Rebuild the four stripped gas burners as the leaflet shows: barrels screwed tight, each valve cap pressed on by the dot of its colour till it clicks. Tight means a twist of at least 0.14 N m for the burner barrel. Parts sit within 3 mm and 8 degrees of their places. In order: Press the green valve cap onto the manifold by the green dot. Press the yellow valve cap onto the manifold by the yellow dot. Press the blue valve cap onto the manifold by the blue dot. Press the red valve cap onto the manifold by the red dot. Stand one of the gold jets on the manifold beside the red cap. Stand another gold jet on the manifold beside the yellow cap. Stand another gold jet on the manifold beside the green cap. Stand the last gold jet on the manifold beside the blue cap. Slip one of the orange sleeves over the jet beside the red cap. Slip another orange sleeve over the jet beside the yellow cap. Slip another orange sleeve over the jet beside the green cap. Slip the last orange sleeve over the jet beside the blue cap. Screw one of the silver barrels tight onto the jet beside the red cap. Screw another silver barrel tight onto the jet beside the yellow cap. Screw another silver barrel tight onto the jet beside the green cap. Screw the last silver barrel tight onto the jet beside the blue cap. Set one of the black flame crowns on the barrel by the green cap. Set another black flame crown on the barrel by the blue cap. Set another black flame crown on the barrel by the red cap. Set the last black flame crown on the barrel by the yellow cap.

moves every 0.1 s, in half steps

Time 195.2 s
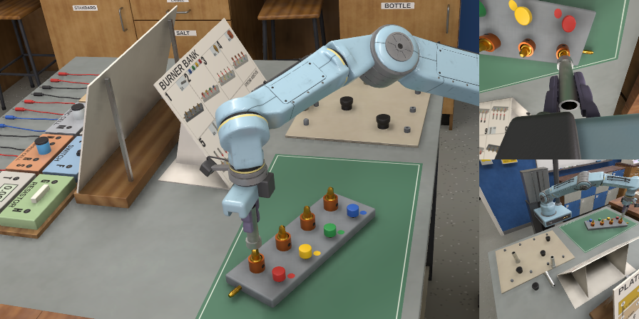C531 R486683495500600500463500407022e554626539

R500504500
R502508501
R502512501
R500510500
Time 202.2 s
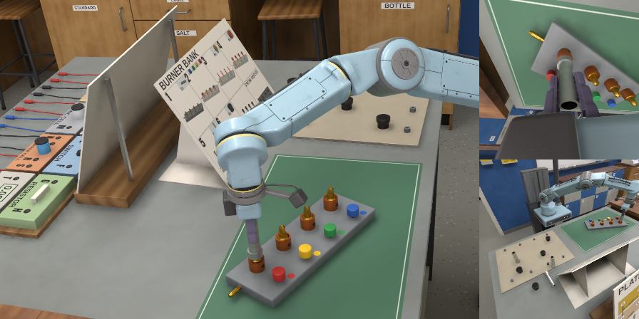C531 R485689490500600500500500600022e555628531

R496504502500540500500
R496504502500540500500
R496504502500540500500
R495504504500540500500
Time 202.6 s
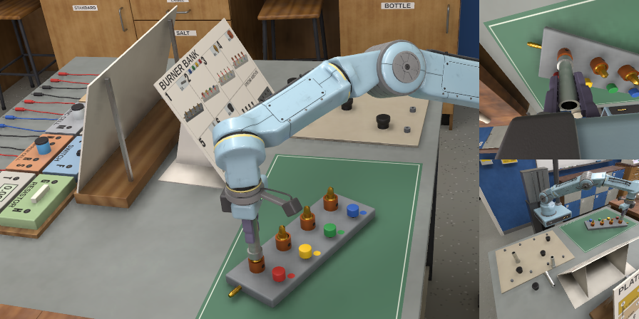C531 R484689490500600500530500595022e555629529

R495504504500540500500
R497504505500540500500
R498504503500540500500
R498504503500540500500
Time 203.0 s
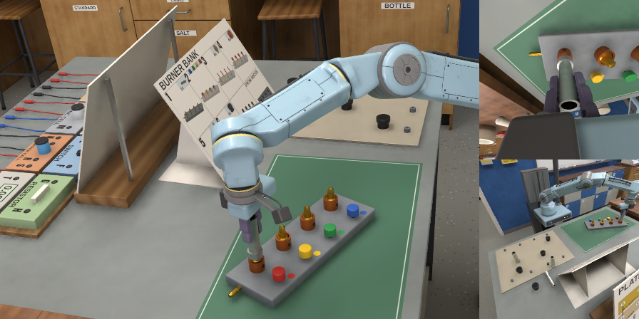C531 R483689491500600500554500584022e555629528

R498504503500538500500
R498504503500540500500
R498504506500540500500
R498504506500540500500
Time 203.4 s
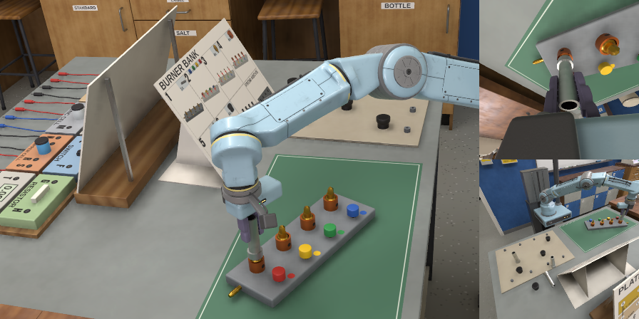C531 R483689491500600500578500562022e555629527

R499504504500538500500
R499504504500524500500
hold
hold
